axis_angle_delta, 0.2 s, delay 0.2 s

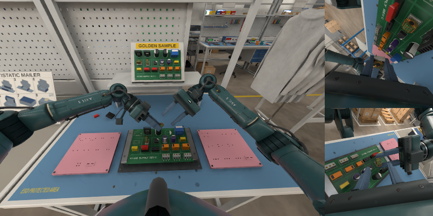R 438 -39 163, -34 74 -58, 36 67 64, 46. L 419 6 135, -33 -74 -58, 87 0 -50, 27. Base. Camera 115 -2 479, 78 -2 -63, -3 -100 0

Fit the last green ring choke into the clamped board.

right position: -0.7 1.6 -1.2; rotation: 0.00 0.72 0.69 0.7; gripper: 2.8
left position: 0.0 0.0 0.0; rotation: 0.61 0.63 0.48 0.2; gripper: 0.0
base: 0.0 0.0 0.0
